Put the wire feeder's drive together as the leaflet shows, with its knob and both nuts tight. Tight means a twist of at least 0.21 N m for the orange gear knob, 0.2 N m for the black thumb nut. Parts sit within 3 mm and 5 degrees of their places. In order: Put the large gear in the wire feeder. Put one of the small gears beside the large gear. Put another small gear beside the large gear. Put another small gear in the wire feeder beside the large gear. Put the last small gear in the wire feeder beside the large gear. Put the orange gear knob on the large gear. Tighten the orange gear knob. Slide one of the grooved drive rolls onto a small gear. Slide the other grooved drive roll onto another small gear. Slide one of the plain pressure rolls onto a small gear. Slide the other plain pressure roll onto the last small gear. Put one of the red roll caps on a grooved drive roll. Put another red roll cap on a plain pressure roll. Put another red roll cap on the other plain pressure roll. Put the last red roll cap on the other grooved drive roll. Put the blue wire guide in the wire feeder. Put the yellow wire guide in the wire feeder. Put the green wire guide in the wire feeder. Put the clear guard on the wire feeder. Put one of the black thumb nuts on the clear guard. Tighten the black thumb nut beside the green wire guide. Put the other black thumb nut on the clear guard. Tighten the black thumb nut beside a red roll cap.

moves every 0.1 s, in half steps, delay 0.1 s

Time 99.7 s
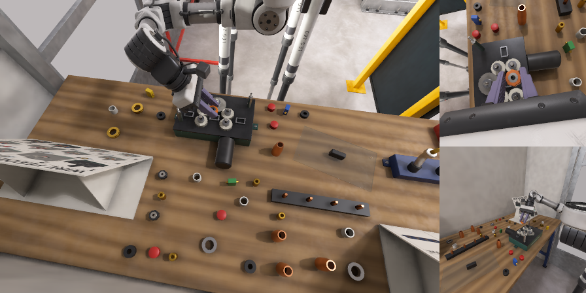C563 R496622342562579500500499400026e449607427

R506512574504436494500e496420510
R504522554502452496500
R499524528500472498500
R498522508500488500500
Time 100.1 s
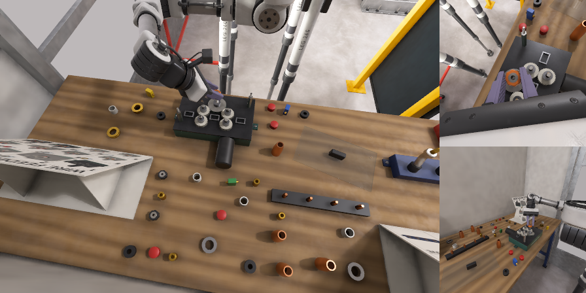C563 R498625359559574532549500413026e448598428

R500512502
R500504500
hold
hold
R502502500
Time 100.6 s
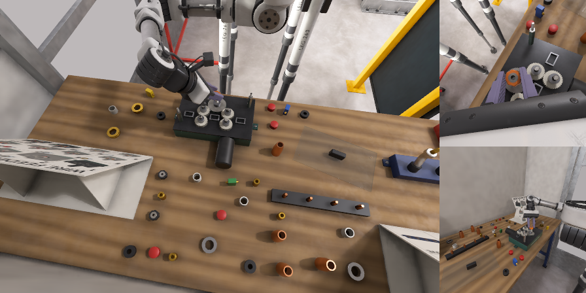C563 R498627359557574534551500414026e448599428

R504504502e500488504
R504506502e500478506
R502508502e498476504
R500510500e500482506
